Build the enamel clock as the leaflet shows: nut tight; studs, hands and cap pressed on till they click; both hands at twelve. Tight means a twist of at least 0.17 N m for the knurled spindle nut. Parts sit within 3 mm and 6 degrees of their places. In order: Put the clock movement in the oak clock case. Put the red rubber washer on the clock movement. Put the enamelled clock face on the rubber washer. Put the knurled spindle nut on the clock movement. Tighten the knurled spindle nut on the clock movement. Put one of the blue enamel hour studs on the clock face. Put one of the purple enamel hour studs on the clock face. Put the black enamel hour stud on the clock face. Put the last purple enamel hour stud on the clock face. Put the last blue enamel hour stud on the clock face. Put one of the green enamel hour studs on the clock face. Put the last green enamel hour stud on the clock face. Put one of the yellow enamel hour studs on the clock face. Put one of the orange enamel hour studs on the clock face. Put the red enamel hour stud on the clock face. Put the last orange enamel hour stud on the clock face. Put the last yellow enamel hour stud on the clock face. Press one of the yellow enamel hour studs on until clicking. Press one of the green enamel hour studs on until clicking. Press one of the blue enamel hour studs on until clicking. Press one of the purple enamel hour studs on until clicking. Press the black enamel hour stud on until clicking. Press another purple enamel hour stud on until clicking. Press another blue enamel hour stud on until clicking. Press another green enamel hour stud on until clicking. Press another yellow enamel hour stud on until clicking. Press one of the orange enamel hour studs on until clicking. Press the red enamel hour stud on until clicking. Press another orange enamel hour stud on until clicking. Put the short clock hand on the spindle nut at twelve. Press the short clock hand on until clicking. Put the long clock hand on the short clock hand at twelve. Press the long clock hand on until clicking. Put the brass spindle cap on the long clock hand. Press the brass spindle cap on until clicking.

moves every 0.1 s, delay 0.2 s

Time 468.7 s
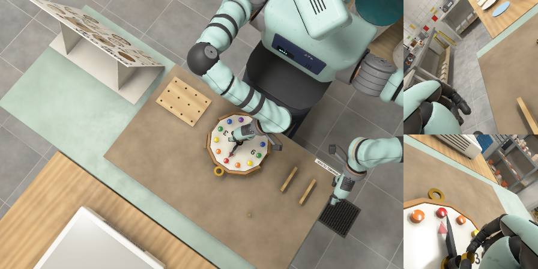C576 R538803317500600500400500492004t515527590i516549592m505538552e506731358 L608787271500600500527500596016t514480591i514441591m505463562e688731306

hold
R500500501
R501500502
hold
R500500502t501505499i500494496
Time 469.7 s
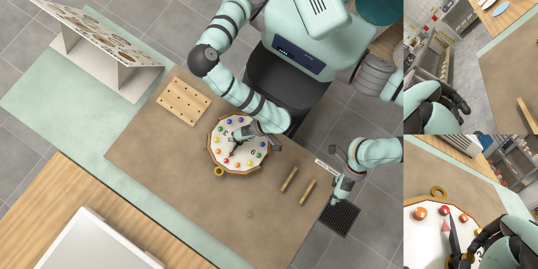C576 R538804317500600500400500492004t516527590i515548591m505538552e506732358 L608787271500600500527500596016t514480591i514441591m505463562e688731306

R500500501
hold
hold
hold
Rt500503499i500497499
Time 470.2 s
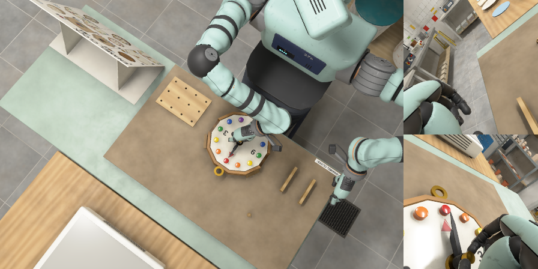C576 R538805317500600500400500492004t516527591i515548591m505538552e506732358 L608787272500600500527500596016t514480591i514441591m505463562e688731306

Rt500500499i500499500
Rt500499500i500501500
Rt500498500i500502500
Rt500498500i500503500
Rt500497500i500503500
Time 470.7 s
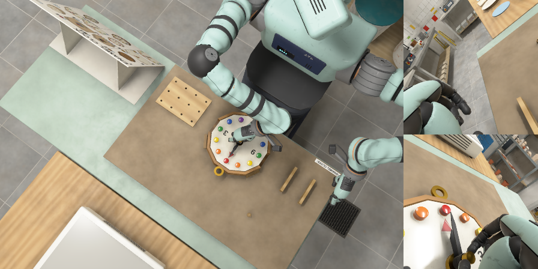C576 R538805317500600500400500492006t516525591i515550591m505538552e506732358 L608787271500600500527500596016t514480591i514441591m505463562e688731306

Rt499497500i499505500m500499504
Rt499499500m500498506
Ri499503500m500499507
Rm500500505
R500495502i500501500m500501504
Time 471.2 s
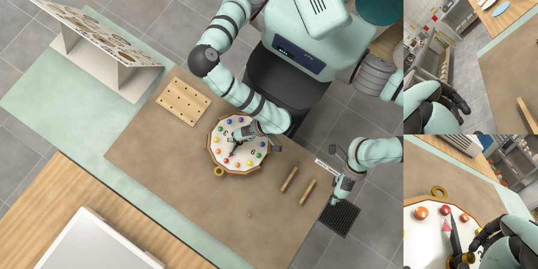C576 R538805317500600500400500492011t515522591i515555591m505537556e506732358 L608787272500600500527500596016t514480591i514441591m505463562e688731306

R500488502
R501487502m500500502
hold
hold
hold
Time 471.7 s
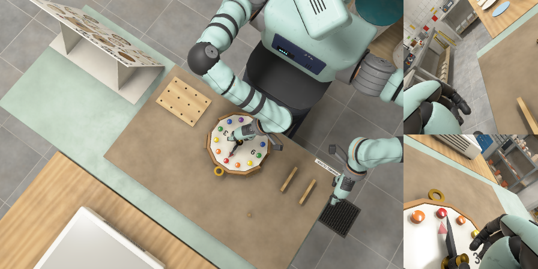C576 R538802317500600500400500492012t515522591i514556592m505537562e506730359 L608787272500600500527500596016t514480591i514441591m505463562e688731306

hold
R499498502
R499498502
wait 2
Rt500505500i501495500
hold
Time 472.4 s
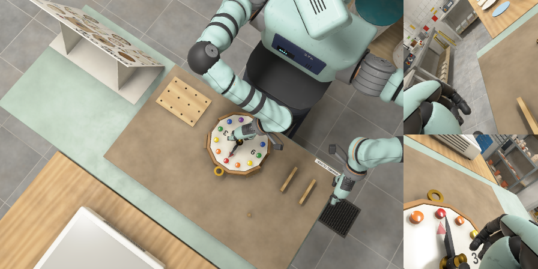C576 R538801317500600500400500492011t515522591i514556592m505536562e506729359 L608787272500600500527500596016t514480591i514441591m505463562e688731306

Ri501495500
Ri500495500
Rt500501500i500495500
Rt500501500i500495500
Rt500502500i501495500
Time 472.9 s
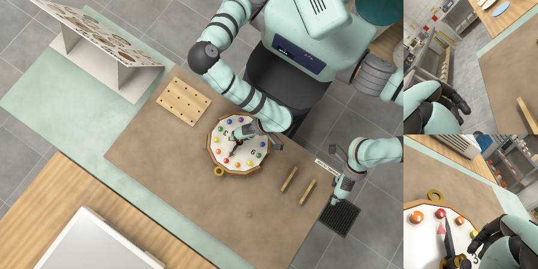C576 R538801317500600500400500492003t515527591i515550592m505536562e506729359 L608787272500600500527500596016t514480591i514441591m505463562e688731306

Rt500503500i501495500
Rt500504500
Rt500504500
Rt500504500
Rt500504500
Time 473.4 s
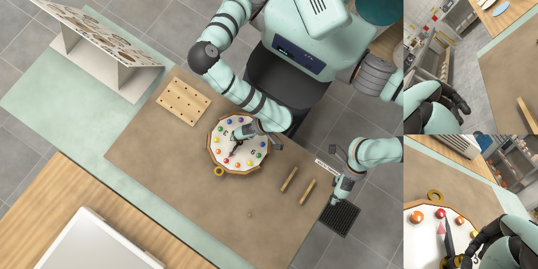C576 R538801317500600500400500492000t515531591i516543592m505536562e506729359 L608787272500600500527500596016t514480591i514441591m505463562e688731306

R499500501t500505499
Rt500502498i500496498m500500499
R499501501t501506496i501492495m500500498
R499502501t501509494i502489493m500500497
R499503501t501510494i502490493m500500497
R499503501m500500497
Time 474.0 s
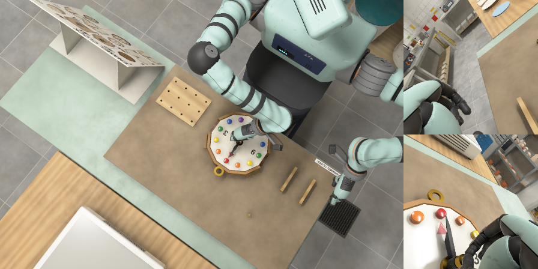C576 R538802317500600500400500492000t515534590i516542592m505536561e506730359 L608787272500600500527500596016t514480591i514441591m505463562e688731306

R499504501t502510494m500500497
R499505502
R499505502m500500497
R500506502
R500507502m500500498
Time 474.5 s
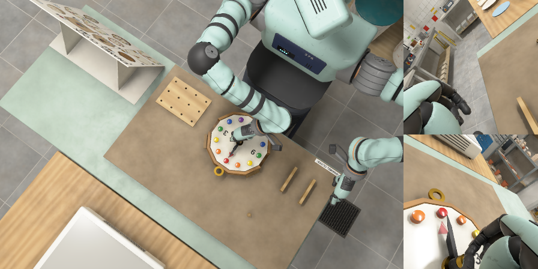C576 R538803317500600500400500492000t514534589i516541590m505537557e505731358 L608787272500600500527500596016t514480591i514441591m505463562e687731306

Rm500500498
Rm500501498
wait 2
R499499502
R499493503
R500493503
R501495502 L500497502500500500500
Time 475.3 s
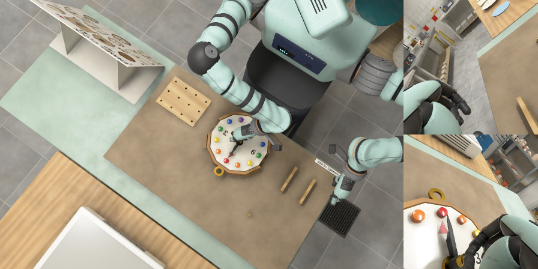C576 R538803317500600500400500492000t514534589i516542590m505538553e505731358 L608787272500600500527500596016t514480591i514441591m505463562e687731306

hold
hold
R500489502t502510495
R503479503t501502500i500500499m500500502
R513474508t499487504i497517503m500499506
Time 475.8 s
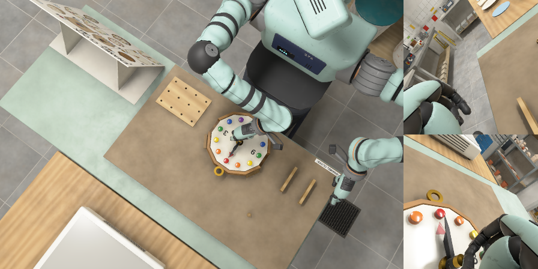C576 R538801317500600500400500492000t514534590i516541591m505538553e506729359 L608786272500600500527500596016t514480591i514441591m505463562e688731306

R525474514t499475504i497525504m500499505
R533476516t499475503i497527503m500499507e518488497 L501498502
R538477517m500500505e523490495
R539477518t499492499
R536477519
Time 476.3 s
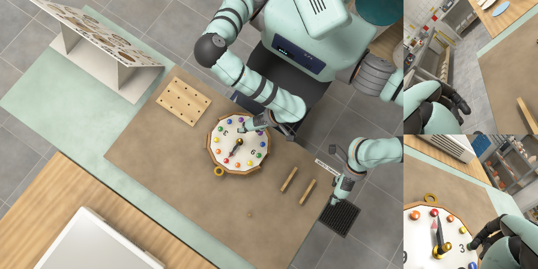C576 R548789322500600500400500492023t513514594i513564595m505536559e512721360 L608786272500600500527500596016t514480591i514441591m505463562e688731306

R528482516
R518488511
R509493506
hold
hold
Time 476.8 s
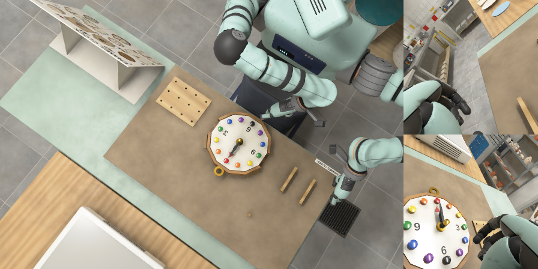C576 R565779330500600499400500492035t512507593i513572594m505537562e523714359 L608786272500600500527500596016t514480591i514441591m505463562e688731306

hold
hold
hold
hold
hold
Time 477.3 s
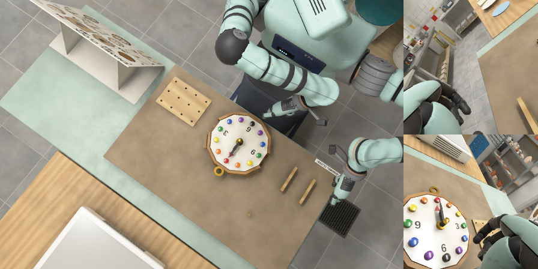C576 R565779330500600500400500492035t512507593i513572594m505537562e524714359 L608787271500600500527500596016t514480591i514441591m505463562e688731306

hold
hold
hold
hold
hold
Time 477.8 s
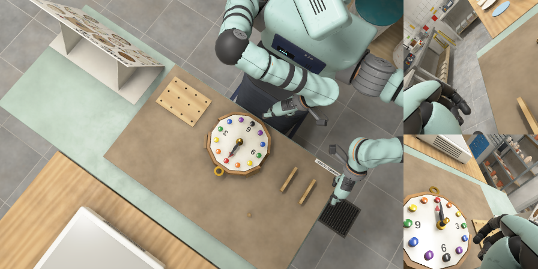C576 R565779330500600500400500492035t512507593i513572594m505537562e524714359 L608787271500600500527500596016t514480591i514441591m505463562e688731306

done
